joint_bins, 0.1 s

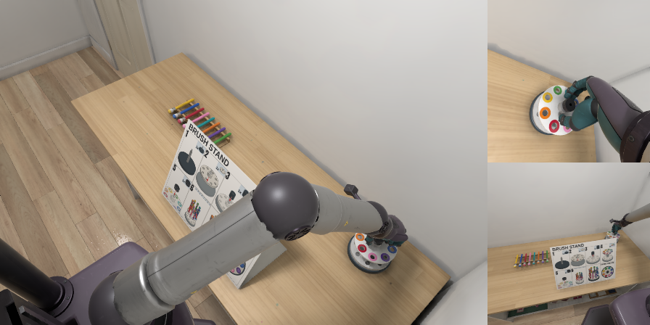R joints 22 55 7 80 -25 11 20, 680 -178 942, -4 -1 -100, 96 -29 -3, 37, tips 15 21 125, 24 73 125, 7 73 125, -10 40 66, -21 39 59. Torso joints 781. Base. Camera 114 -273 1836, 39 48 -79, 78 -63 0

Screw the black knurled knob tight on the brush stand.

146 141 156 120 128 143 84 99 128 128 128 128 128 128 128 128 128 128 128 128 128 128 128 128 128 128 128
